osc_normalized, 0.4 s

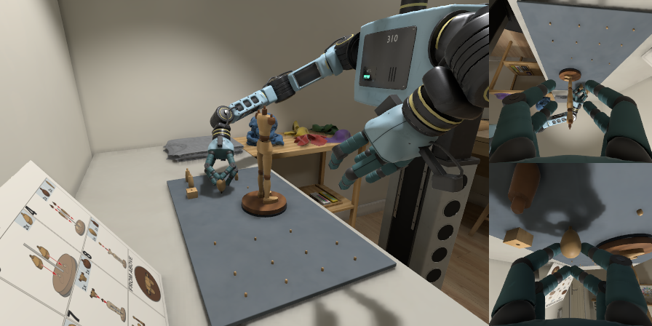R 565 -71 845, 13 68 -72, -98 19 0, 23, tips 19 -19 130, 19 20 131, -19 6 126, -19 -6 126. L 382 320 1005, 17 -65 -74, 97 24 0, 41, tips 18 28 131, 19 -29 131, -19 -28 131, -19 28 131. Base. Camera 634 685 1165, -18 -93 -34, -98 19 -2

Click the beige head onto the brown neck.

[-0.033, 0.034, 0.506, 0.000, 0.000, 0.000, 0.86, 0.000, -0.007, 0.004, 0.000, 0.016, 0.007, 0.000, 0.014, 0.007, 0.000, -0.010, 0.007, 0.000, 0.000, 0.000, 0.000, 0.000, 0.000, 0.27, 0.000, 0.000, 0.000, 0.000, 0.000, 0.000, 0.000, 0.000, 0.000, 0.000, 0.000, 0.000, 0.000, 0.000, 0.000]
